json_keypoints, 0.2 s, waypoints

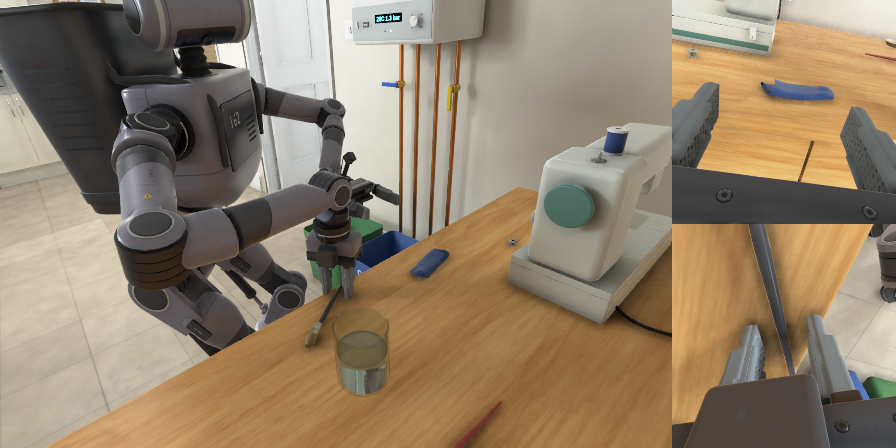R 390 -298 766, 0 1 -100, -97 26 0, 35. L 474 -42 825, 71 -70 -7, -70 -71 -1, 94. Camera 485 -908 1227, -13 88 -46, 99 10 -7
{"right": {"points": [390.5, -299.1, 886.1, 417.1, -305.1, 766.1, 363.8, -290.9, 766.2]}, "left": {"points": [389.1, 41.9, 832.9, 434.1, -82.8, 824.4, 514.3, -1.8, 825.4]}}

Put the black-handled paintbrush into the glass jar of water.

{"right": {"points": [390.3, -299.1, 886.2, 402.2, -301.1, 766.2, 378.6, -294.9, 766.3]}}
